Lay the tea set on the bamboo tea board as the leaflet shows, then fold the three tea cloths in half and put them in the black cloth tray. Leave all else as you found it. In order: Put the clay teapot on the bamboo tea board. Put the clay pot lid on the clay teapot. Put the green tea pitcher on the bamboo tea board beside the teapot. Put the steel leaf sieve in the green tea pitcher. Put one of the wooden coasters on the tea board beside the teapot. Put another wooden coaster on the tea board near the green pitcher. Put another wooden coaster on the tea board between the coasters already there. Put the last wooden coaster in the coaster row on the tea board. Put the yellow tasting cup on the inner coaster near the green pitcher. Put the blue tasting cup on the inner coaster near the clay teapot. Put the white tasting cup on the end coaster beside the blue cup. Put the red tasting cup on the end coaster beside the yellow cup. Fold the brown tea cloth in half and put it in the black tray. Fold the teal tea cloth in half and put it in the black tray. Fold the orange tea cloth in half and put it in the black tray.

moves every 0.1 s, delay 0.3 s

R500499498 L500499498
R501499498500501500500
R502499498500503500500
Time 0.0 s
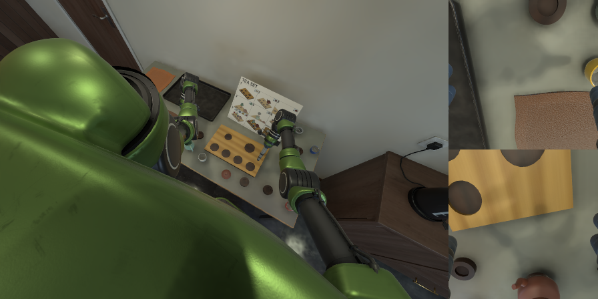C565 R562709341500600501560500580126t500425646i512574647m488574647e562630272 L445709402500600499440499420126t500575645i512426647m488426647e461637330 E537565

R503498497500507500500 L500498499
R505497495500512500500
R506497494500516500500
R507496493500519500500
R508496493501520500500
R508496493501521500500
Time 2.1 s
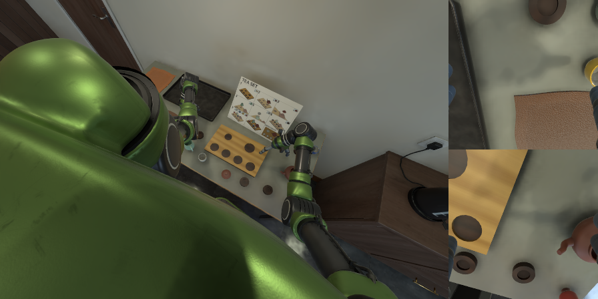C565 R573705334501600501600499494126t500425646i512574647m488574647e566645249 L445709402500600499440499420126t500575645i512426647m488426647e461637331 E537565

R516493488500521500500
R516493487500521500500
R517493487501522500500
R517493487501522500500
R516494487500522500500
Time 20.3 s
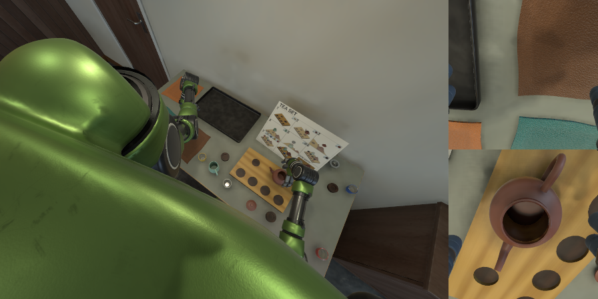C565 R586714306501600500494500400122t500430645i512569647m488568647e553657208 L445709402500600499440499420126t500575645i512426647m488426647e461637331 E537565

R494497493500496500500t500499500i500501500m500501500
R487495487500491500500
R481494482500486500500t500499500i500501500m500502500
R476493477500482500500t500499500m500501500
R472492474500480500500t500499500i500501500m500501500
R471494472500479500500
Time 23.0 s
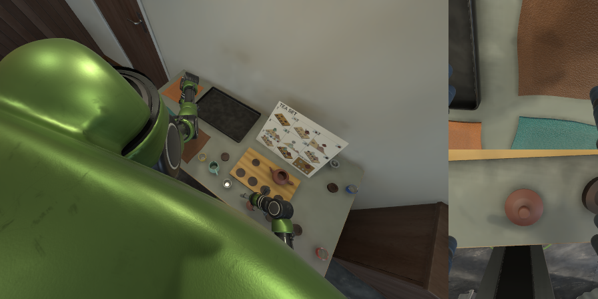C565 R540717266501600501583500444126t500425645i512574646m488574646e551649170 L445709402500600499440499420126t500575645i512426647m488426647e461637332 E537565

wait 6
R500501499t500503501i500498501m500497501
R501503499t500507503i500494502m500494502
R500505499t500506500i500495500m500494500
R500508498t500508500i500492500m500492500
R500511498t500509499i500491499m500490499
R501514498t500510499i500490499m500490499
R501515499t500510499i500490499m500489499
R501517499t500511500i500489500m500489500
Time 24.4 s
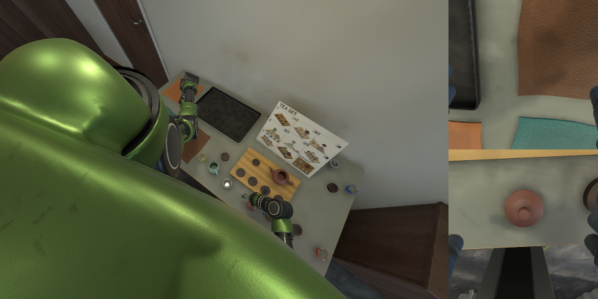C565 R540719266501600501583500444118t500432646i512568647m488567647e551649171 L445709402500600499440499420126t500575645i512426647m488426647e461637332 E537565

R501517499t500512500i500488500m500488500
R501518499t500512500i500487500m500487500
R500520499t500511500i500488500m500488500
R500521498t500512500i500488500m500488500
R500521498t500512500i500488500m500488500
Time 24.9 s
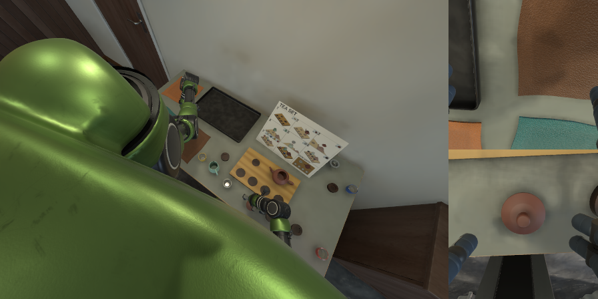C565 R541725266501600501583500444086t500448646i512552647m488551647e551650172 L445709402500600499440499420126t500575645i512426647m488426647e461637332 E537565

R500518498t500512500i500488500m500488500
R500514499t500502500i500498500m500498500
R500509499t500507498i500494499m500495499
Rt500501500i500499500m500499500
Rt500507498i500494499m500495499
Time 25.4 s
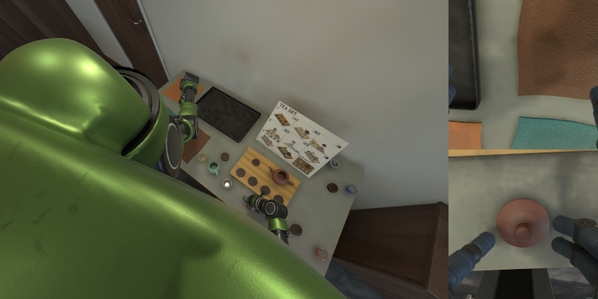C565 R541734266501600500583500444051t500466646i512534647m488533647e551651174 L445709402500600499440499420126t500575645i512426647m488426647e461637332 E537565

Rt500502501i500498501m500498501
R500500498t500504500i500497500m500497500
Rt500509498i500493499m500493499
Rt500499500i500499500m500499500
Rt500503500i500496500m500496500
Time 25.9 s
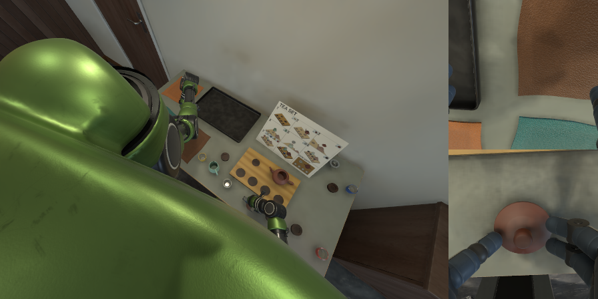C565 R541736266501600501583500444040t500472644i512529646m488528646e551651175 L445709402500600499440499420126t500575645i512426647m488426647e461637332 E537565

Rt500501502i500497501m500497501
R500499500t500503501
Rt500504500i500496500m500496500
Rt500505500i500495500m500495500
R500500499t500505500i500495500m500495500
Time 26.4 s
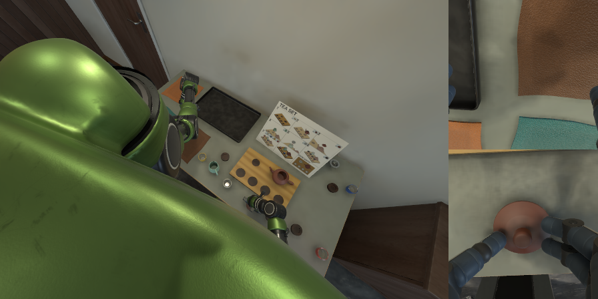C565 R541736266501600501583500444032t500476645i512524646m488524646e551651174 L445709402500600499440499420126t500575645i512426647m488426647e461637332 E537565

Rt500504500i500495500m500495500
Rt500505500i500495500m500495500
Rt500505500i500495500m500495500
Ri500495500m500495500
Rt500499500i500495500m500495500
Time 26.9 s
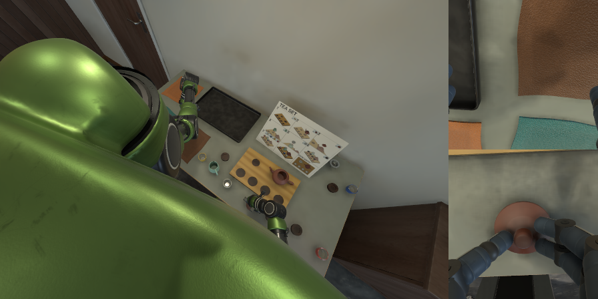C565 R541736266501600501583500444019t500482645i512518647m488518647e551651175 L445709402500600499440499420126t500575645i512426647m488426647e461637332 E537565

Ri500494500m500495500
Ri500494500m500495500
Ri500494500m500495500
Ri500494500m500494500
Rt500503499i500498499m500498499
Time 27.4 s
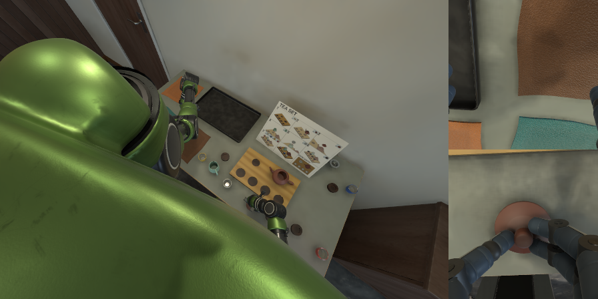C565 R541736266501600501583500444012t500483646i512513647m488512647e551651175 L445709402500600499440499420126t500575645i512426647m488426647e461637332 E537565

Rt500507498i500496498m500497498
R499501499t500510496i500494497m500495497
Rt500511496i500492497m500493497
R500499499i500492497
hold
R500497499
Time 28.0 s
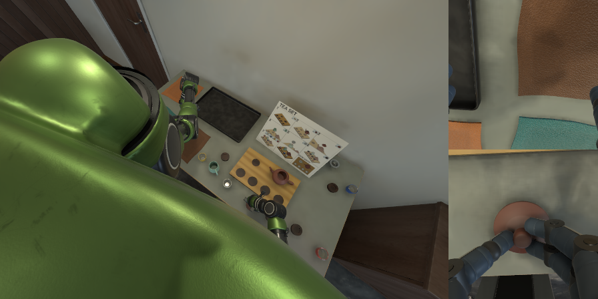C565 R541736266501600501583499444008t500484645i512510647m488508646e551651175 L445709402500600499440499420126t500575645i512426647m488426647e461637332 E537565

R500496499m500493497
R500494499
R500492498
R500490498
R500488498
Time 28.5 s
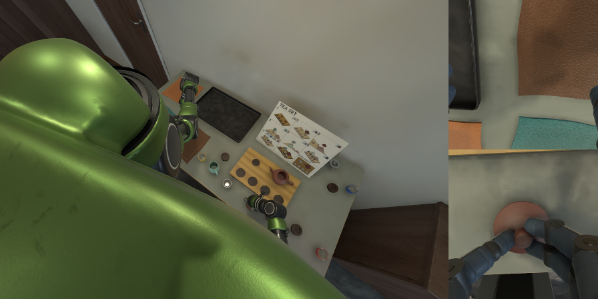C565 R541735266501600501583500444008t500484645i512510647m488508646e551651174 L445709402500600499440499420126t500575645i512426647m488426647e461637332 E537565

R500486499
R501484499
R501484499
R501486499
R500490499
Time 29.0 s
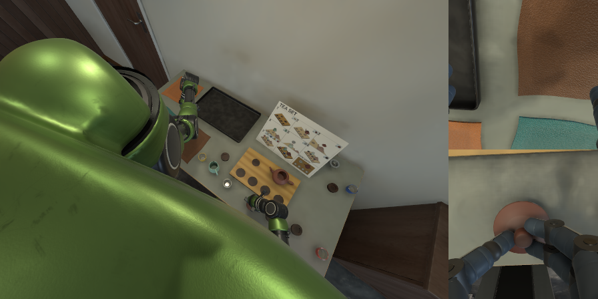C565 R541730266501600501583500444008t500484645i512510647m488508646e551650173 L445709402500600499440499420126t500575645i512426647m488426647e461637332 E537565

hold
hold
hold
hold
R502498501
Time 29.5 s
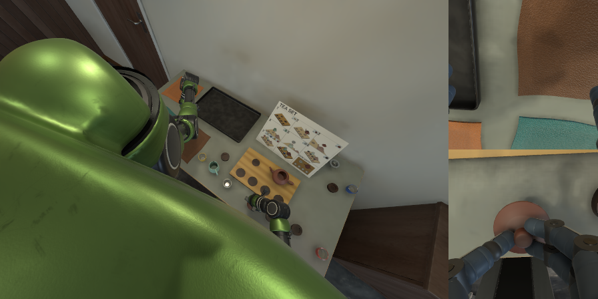C565 R541726266501600501583500444008t500485645i512510647m488508646e551650172 L445709402500600499440499420126t500575645i512426647m488426647e461637332 E537565

R505495503
R510488507500501500500
R514483511500502500500
R518478515
R521475517500502500500
R524474520500502500500
R526476520500502500500
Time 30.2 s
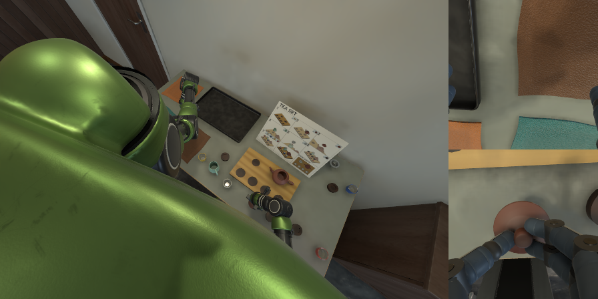C565 R543723268501600501582500443008t500485645i512510647m488508646e550651173 L445709402500600499440499420126t500575645i512426647m488426647e461637332 E537565

R527480523500503500500
R528484524500503500500i500491496
R530488525500503500500
R531490525500503499500
R532490525500503499500
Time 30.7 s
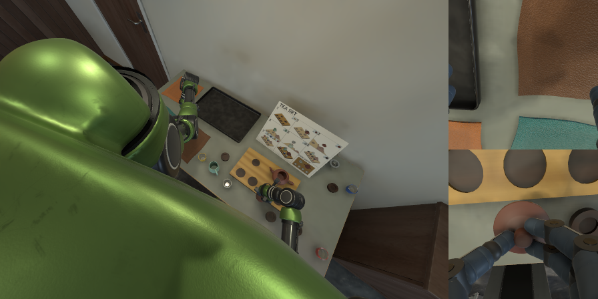C565 R553713277500600501580500440007t500485645i512510647m488508646e547653182 L445709402500600499440499420126t500575645i512426647m488426647e461637332 E537565

R532490525500503499500
R532490525500503500500
R532491526500504500500
R531492526500504500500
R531494526
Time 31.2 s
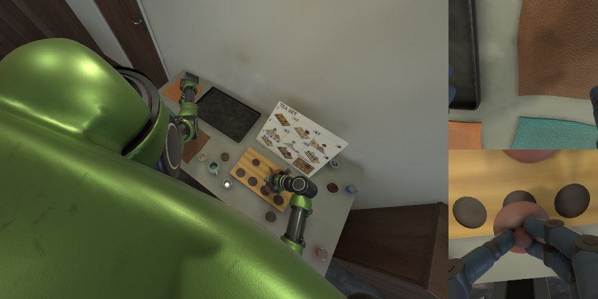C565 R566709288501600500578500437007t500485645i512510647m488508646e548656195 L445709402500600499440499420126t500575645i512426647m488426647e461637331 E537565

R530497525500502500500
R529501524
R523508519
R517513514501501499500
R510514508
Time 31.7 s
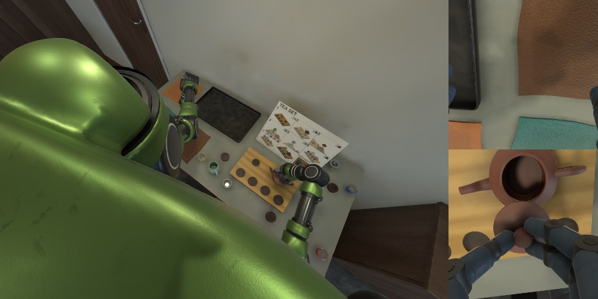C565 R578706299500600500575500433007t500485645i512510647m488508646e554657209 L445709402500600499440499420126t500575645i512426647m488426647e461637331 E537565

R505511504
R502506501
hold
hold
hold
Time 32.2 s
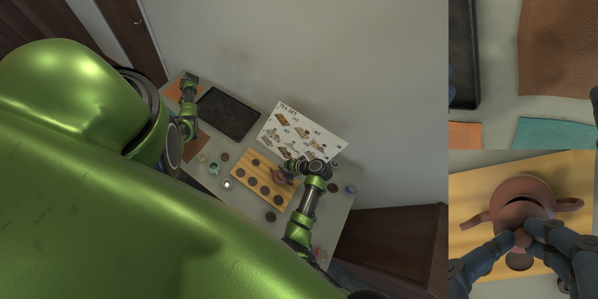C565 R585711305501600500574500433007t500485645i512510647m488508646e558656216 L445709402500600499440499420126t500575645i512426647m488426647e461637331 E537565

hold
R501501498
R501503498
R501504498
R500504499
R500504499
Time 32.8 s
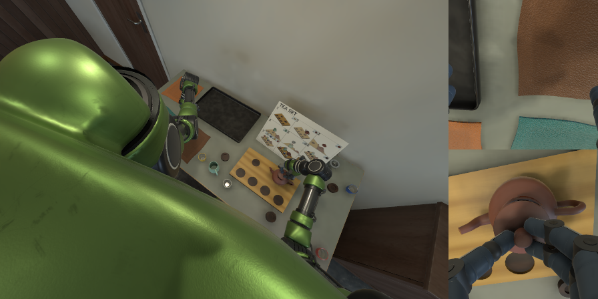C565 R586712305501600501574500432007t500485645i512510647m488508646e558656216 L445709402500600499440499420126t500575645i512426647m488426647e461637331 E537565

R500504499
R500504499
R500504499
hold
hold
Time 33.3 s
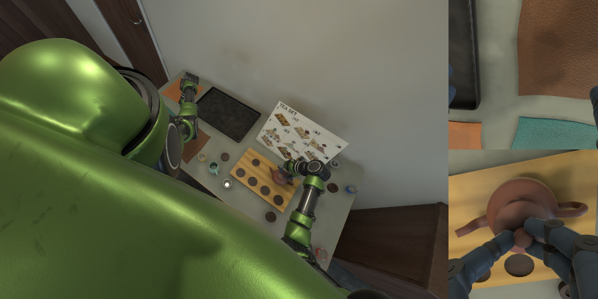C565 R586714305501600501574500433007t500485645i512510647m488508646e558656216 L445709402500600499440499420126t500575645i512426647m488426647e461637331 E537565

hold
R500500499
R500501499
hold
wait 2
R501501498
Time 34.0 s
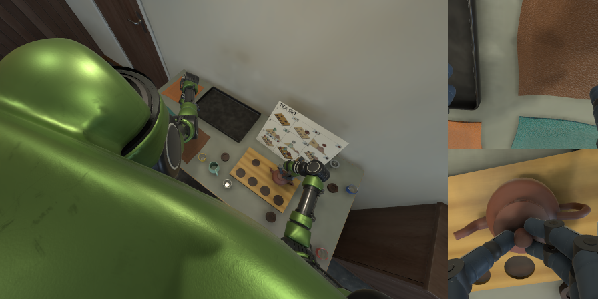C565 R586715305501600501574500432007t500485645i512510647m488508646e558656217 L445709402500600499440499420126t500575645i512426647m488426647e461637331 E537565

hold
R500502498
R500501499
R500501499
R500501499
R500501499
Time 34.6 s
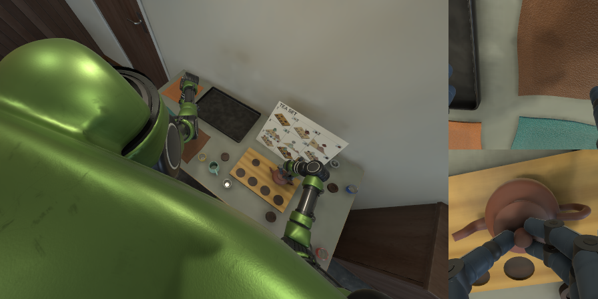C565 R586716305501600501574500432007t500485645i512510647m488508646e558656217 L445709402500600499440499420126t500575645i512426647m488426647e461637331 E537565

R500501499
hold
R500501499
hold
R500499499
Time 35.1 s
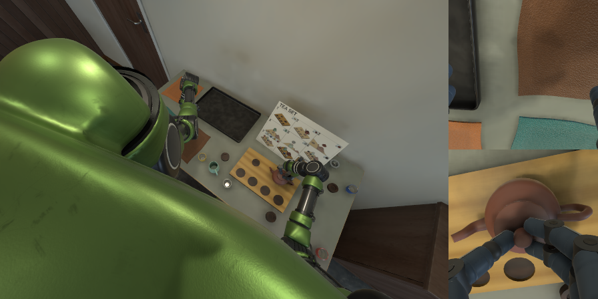C565 R586716305501600501574500432007t500484645i512509646m488508646e558656217 L445709402500600499440499420126t500575645i512426647m488426647e461637331 E537565

hold
hold
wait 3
R500500498t500507498i500492497m500494498
Rt500503499i500496499m500497499
Rt500499500i500501500m500501500
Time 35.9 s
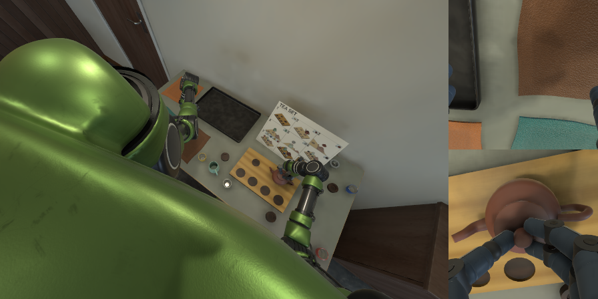C565 R586716306501600501574500433007t500484645i512509646m488508646e558656217 L445709402500600499440499420126t500575645i512426647m488426647e461637331 E537565

Rt500498500i500502500m500502500
Rt500497500i500503500m500503500
Ri500503500m500503500
hold
Rt500501500i500502500
Rt500502500m500501500
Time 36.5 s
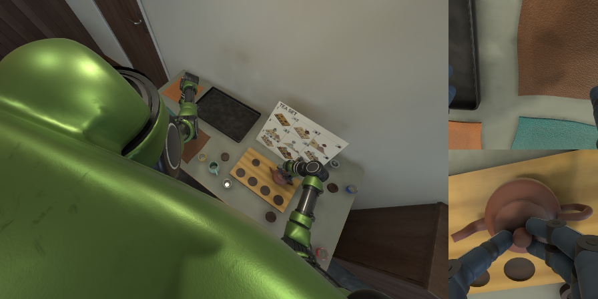C565 R586716305501600501574500433013t500481645i512512646m488510646e558656217 L445709402500600499440499420126t500575645i512426647m488426647e461637331 E537565

Rt500498500i500508500m500509500
R500498499t500501500i500503500m500505500
Rt500492500i500511500m500512500
R501498499t500497500i500503500m500504500
R501497499t500491500i500510500m500510500
R501494498t500496500i500503500m500503500
R500490498t500491500i500509500m500510500
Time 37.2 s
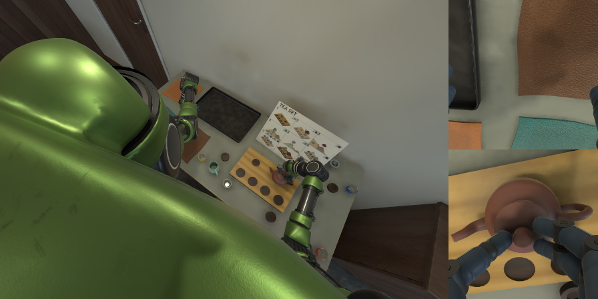C565 R586716305501600501574500432021t500480646i512518647m488518646e558656217 L445709402500600499440499420126t500575645i512426647m488426647e461637331 E537565

R499486498t500496500i500503500m500503500
R499482499t500492500i500509500m500509500
R500480500t500490500i500511500m500511500
R500484499m500511500
Ri500507500
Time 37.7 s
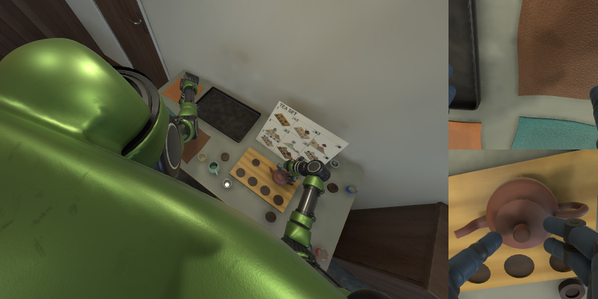C565 R586713305501600501574500433042t500470646i512528647m488528647e558656216 L445709402500600499440499420126t500575645i512426647m488426647e461637331 E537565

Rt500497500
hold
hold
hold
R496499500500499500500t500499500i500501500m500501500
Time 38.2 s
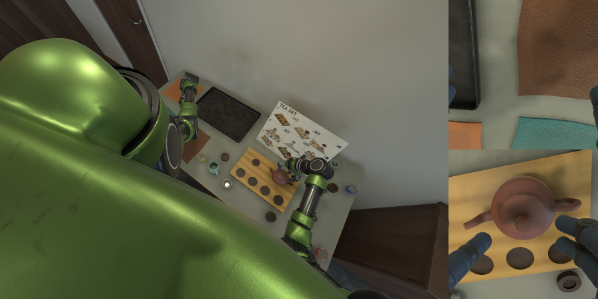C565 R585708305501600501574500432063t500459646i512539647m488539647e558656217 L445709402500600499440499420126t500575645i512426647m488426647e461637331 E537565

R490498501500497500500t500496500i500504500m500504500
R479497502500494500500
R468495503500491500500i500504500
R455494505500487500500t500495500i500506500m500505500
R446493508500485500500i500504500
R440493510500484501500t500493500i500507500m500507500
R438493511500484501500t500496500i500504500m500504500
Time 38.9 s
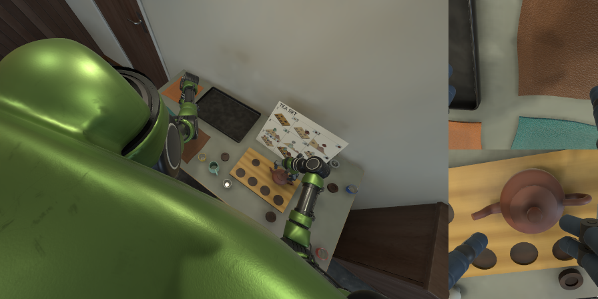C565 R580707306501600501577499437070t500456646i512543647m488543647e557656216 L445709402500600499440499420126t500575645i512426647m488426647e461637331 E537565

R438496510500484501500t500495500i500506500m500506500
R439499509500485501500t500496500
R439502508500486501500t500496500i500504500m500504500
R438503507500486501500t500496500i500504500m500504500
R438504507501486501500
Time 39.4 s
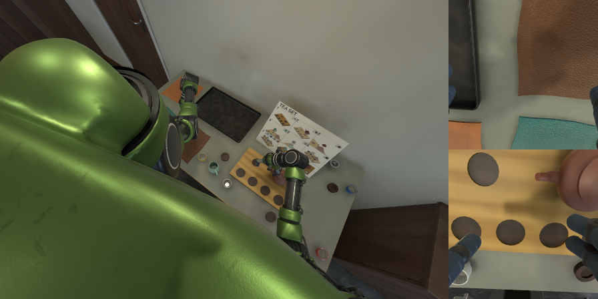C565 R556705311501600500590499455083t500449646i512550647m488549647e555656218 L445709402500600499440499420126t500575645i512426647m488426647e461637331 E537565

R438505508501486501500t500496500i500504500m500504500
R439505508501486501500
R439504509500486501500t500497500i500503500m500503500
R439504509500486501500
R439504509500487501500t500497500i500503500m500503500
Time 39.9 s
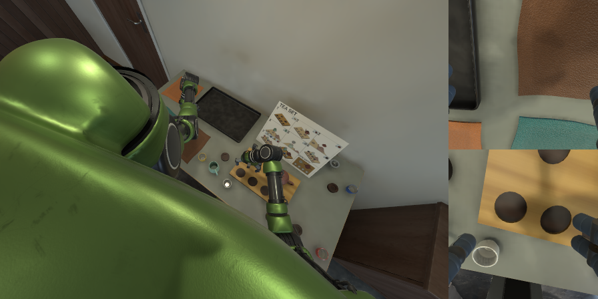C565 R530706314501600501597499475094t500444646i512555647m488555647e552655223 L445709402500600499440499420126t500575645i512426647m488426647e461637331 E537565

R438505509500487501500
R439504508500487501500t500497500i500503500m500503500
R444504508501487501500
R452503506501489500500
R465501505501492500500
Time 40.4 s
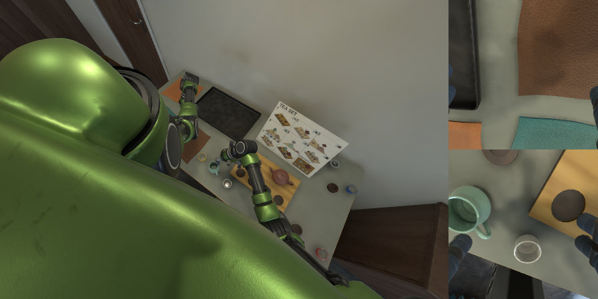C565 R504709318501600500600499494102t500440646i512559647m488559647e545652234 L445709402500600499440499420126t500575645i512426647m488426647e461637331 E537565

R477500503500495501500
R488499501500497501500
hold
hold
hold
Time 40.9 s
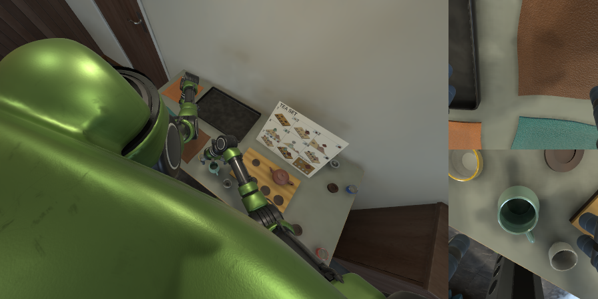C565 R486710321501600501600499509105t500438646i512560647m488560647e538648243 L445709402500600499440499420126t500575645i512426647m488426647e462637331 E537565

R500502499
R501505499
R501510498t500503500i500498500m500497500
R501514498t500501500i500499500m500499500
R501520497t500502500i500498500m500498500
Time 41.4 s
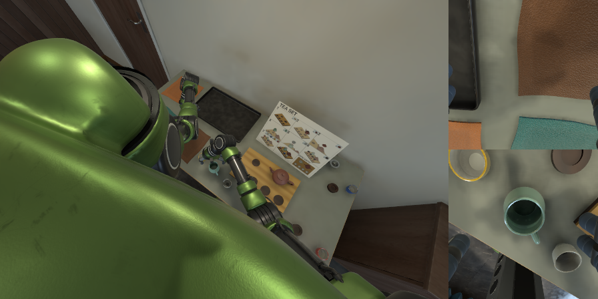C565 R484710322500600501599500510105t500438646i512560647m488560647e537647244 L445709402500600499440499420126t500575645i512426647m488426647e461637331 E537565

R501525497
R501529498t500503500m500498500
R501530498t500502500i500498500
R501530499t500502500m500498500
R500530499m500498500
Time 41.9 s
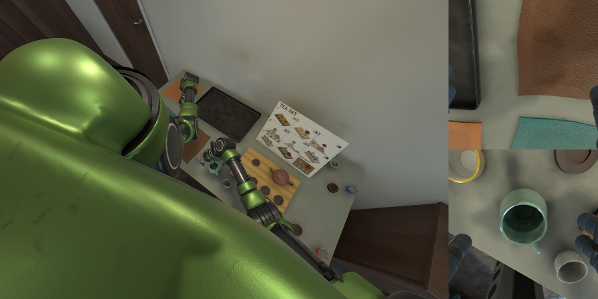C565 R485718321500600501599500510101t500440646i512559647m488559647e537647245 L445709402500600499440499420126t500575645i512426647m488426647e462637331 E537565

R500527499t500502500
R500522499t500506500i500496500m500495500
R500515498t500501500i500499500m500499500
R501510498t500504500i500496500m500496500
R500505499t500498500i500500499m500502500
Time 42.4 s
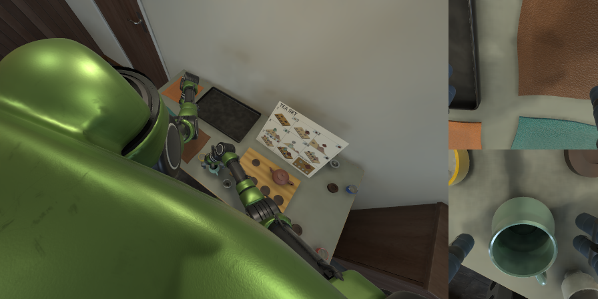C565 R485730321500600501599500510097t500443646i512557647m488556647e535645248 L445709402500600499440499420126t500575645i512426647m488426647e462637331 E537565

hold
Ri500501500m500502500
hold
hold
hold
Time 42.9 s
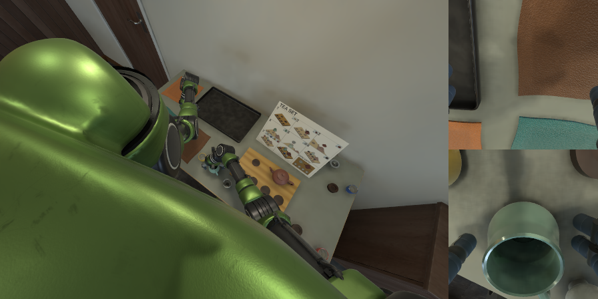C565 R485735322500600501599500510094t500444646i512555646m488555647e534644250 L445709402500600499440499420126t500575645i512426647m488426647e462637331 E537565

Rt500504500i500495500m500496500
hold
Rm500495500
Rt500500499i500499500m500500499
Rt500503500i500497500m500497500
Rt500502500i500498500
Rt500505500i500496500m500495500
Rt500500499i500499500m500499500
Rt500504500i500496500m500497500
Rm500496500
Rt500505500
Rt500510500i500493500m500492500
Rt500503500i500498500m500498500
Rt500499500m500501500
Rt500505500i500495500m500495500
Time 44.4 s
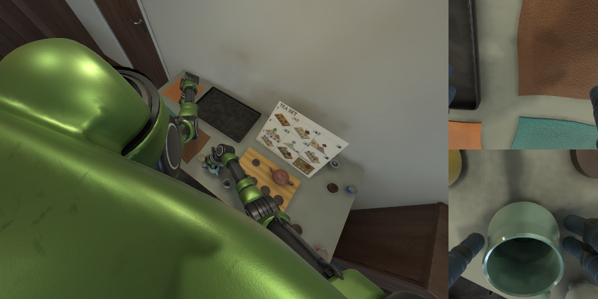C565 R485735322500600501599500510074t500454645i512546647m488545646e534644250 L445709402500600499440499420126t500575645i512426647m488426647e462637331 E537565

Rt500505500m500495500
Rt500505500
Rt500499500i500495500m500499500
Rt500503500i500498500m500498500
Rt500509499i500494500m500494500
Rt500515498i500491499m500490499
Ri500490499m500489499
Rt500515497i500489498m500488498
hold
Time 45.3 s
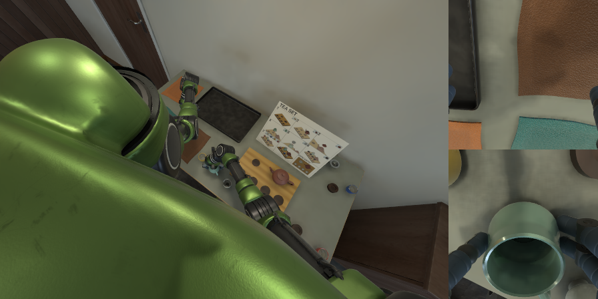C565 R485735322500600501599500510062t500460646i512539647m488540647e534644250 L445709402500600499440499420126t500575645i512426647m488426647e461637331 E537565

R501499498
R501496498t500514498
R501493498
R502486499501500500500
R502480500
R505474500501499500500
R509473500500498500500
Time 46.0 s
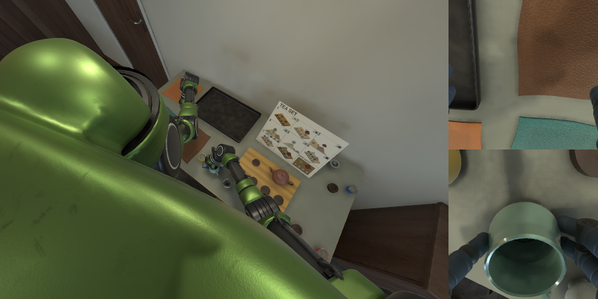C565 R485734321500600501599500510060t500462645i512538647m488539646e534644250 L445709402500600499440499420126t500575645i512426647m488426647e462637331 E537565

R517477502500496500500
R525485503500494499500
R531491504500493499500
R535495504500492500500
R537497504500492500500
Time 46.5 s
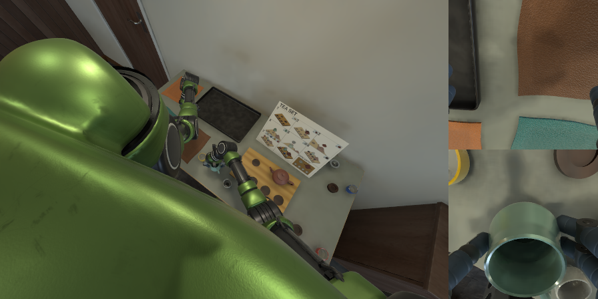C565 R488725322500600502599500512060t500462645i512538647m488539646e537647246 L445709402500600499440499420126t500575645i512426647m488426647e462637331 E537565

R539498503500492500500
R539498504500492499500
R539498504500491499500
R539498504500491500500
R539497504500491500500
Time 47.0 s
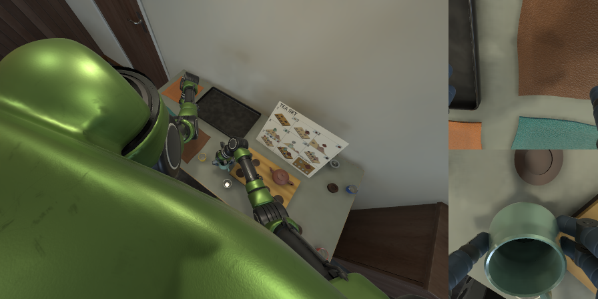C565 R502723324500600502597500523060t500462645i512538647m488539646e542647246 L445709402500600499440499420126t500575645i512426647m488426647e461637331 E537565

R539497504500492500500
R539497504500492499500
R539497504500492499500
R540497504499492499500
R539498503499492500500
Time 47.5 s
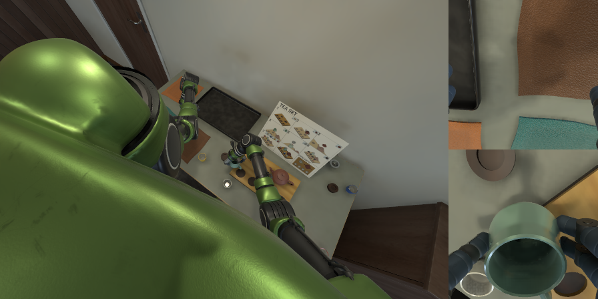C565 R518722326500600502594500535060t500462645i512538647m488539646e547647248 L445709402500600499440499420126t500575645i512426647m488426647e461637331 E537565

R540499503500492500500
R539500503500492500500
R538501503500492499500
R536504502500493499500
R534506502500494499500
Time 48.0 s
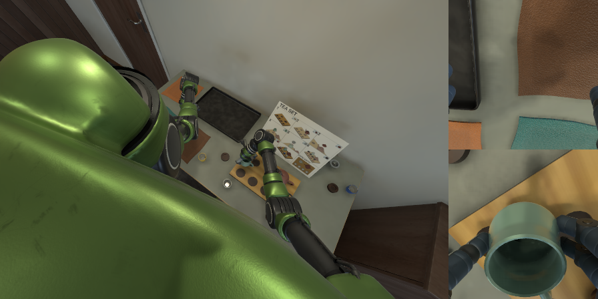C565 R534722328500600502589500546060t500462645i512538646m488539646e552645252 L445709402500600499440499420126t500575645i512426647m488426647e461637331 E537565

R528509501500495500500
R521510500
R513509500500498500500
R507506499
R503503499
